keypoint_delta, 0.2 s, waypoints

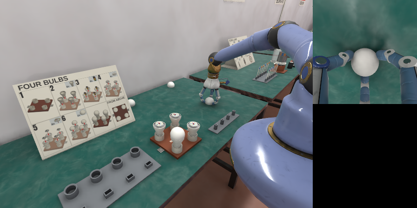R 313 472 917, 0 100 0, -46 0 -89, 47, tips 0 -32 146, 27 16 146, -27 16 146. Base. Camera 491, -1 47 88, 100 2 0

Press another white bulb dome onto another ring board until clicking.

R490486478494501487508500513t500513496i484491494m516492495 B500500500
